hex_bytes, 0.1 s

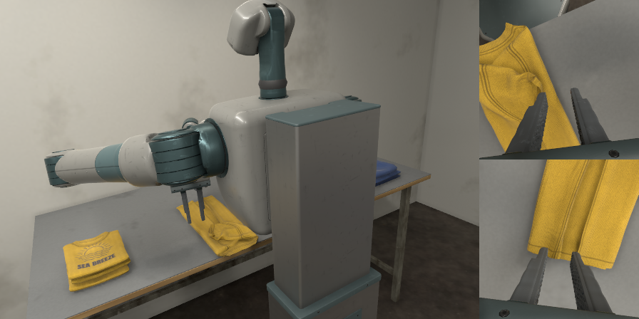R -214 579 1296, 2 100 1, -82 3 -57, 35. L -195 565 1001, 2 100 1, -96 3 -27, 35. Base. Camera 665, -3 34 94, 100 8 0

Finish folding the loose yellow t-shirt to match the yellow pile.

80A7BB7E77F280678ABAD7C086C7D47F581086AB92800800800
